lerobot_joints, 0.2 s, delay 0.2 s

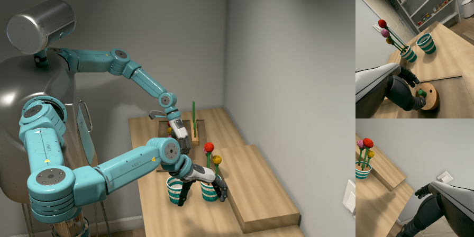R joints 112 87 -113 119 66 -55 40, 436 -402 1123, 0 0 -100, 100 0 0, 96, tips 15 -12 123, 21 106 124, 4 106 125. L joints 76 36 -107 77 110 -29 -44, 497 140 917, 0 0 -100, -37 93 0, 38, tips 15 -21 125, 24 -73 126, 6 -75 126. Torso joints 437. Base. Camera 213 -1170 1849, 18 85 -50, 97 -22 -3
{"right_j1.pos": 111.7, "right_j2.pos": 86.8, "right_j3.pos": -113.5, "right_j4.pos": 119.0, "right_j5.pos": 65.9, "right_j6.pos": -55.2, "right_j7.pos": 40.0, "right_grip.pos": 100, "right_thumb_x.pos": 15.1, "right_thumb_y.pos": -11.9, "right_thumb_z.pos": 123.1, "right_index_x.pos": 21.2, "right_index_y.pos": 105.6, "right_index_z.pos": 124.3, "right_middle_x.pos": 4.1, "right_middle_y.pos": 106.2, "right_middle_z.pos": 125.3, "left_j1.pos": 75.6, "left_j2.pos": 35.8, "left_j3.pos": -107.3, "left_j4.pos": 76.9, "left_j5.pos": 110.0, "left_j6.pos": -29.0, "left_j7.pos": -43.7, "left_grip.pos": 40, "left_thumb_x.pos": 15.2, "left_thumb_y.pos": -20.8, "left_thumb_z.pos": 124.5, "left_index_x.pos": 24.2, "left_index_y.pos": -72.8, "left_index_z.pos": 125.7, "left_middle_x.pos": 6.5, "left_middle_y.pos": -74.5, "left_middle_z.pos": 125.8, "t1.pos": 437.0, "forward.pos": 0.0, "left.pos": 0.0, "turn_left.pos": 0.0}

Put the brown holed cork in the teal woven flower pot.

{"right_j1.pos": 111.7, "right_j2.pos": 86.8, "right_j3.pos": -113.5, "right_j4.pos": 119.0, "right_j5.pos": 65.9, "right_j6.pos": -55.2, "right_j7.pos": 40.0, "right_grip.pos": 100, "right_thumb_x.pos": 15.0, "right_thumb_y.pos": -11.9, "right_thumb_z.pos": 123.1, "right_index_x.pos": 21.2, "right_index_y.pos": 105.6, "right_index_z.pos": 124.3, "right_middle_x.pos": 4.0, "right_middle_y.pos": 106.1, "right_middle_z.pos": 125.3, "left_j1.pos": 72.3, "left_j2.pos": 34.5, "left_j3.pos": -105.8, "left_j4.pos": 73.8, "left_j5.pos": 110.5, "left_j6.pos": -28.4, "left_j7.pos": -46.6, "left_grip.pos": 33, "left_thumb_x.pos": 15.2, "left_thumb_y.pos": -25.7, "left_thumb_z.pos": 123.4, "left_index_x.pos": 24.0, "left_index_y.pos": -68.9, "left_index_z.pos": 124.6, "left_middle_x.pos": 6.5, "left_middle_y.pos": -70.9, "left_middle_z.pos": 124.5, "t1.pos": 437.0, "forward.pos": 0.0, "left.pos": 0.1, "turn_left.pos": 0.0}
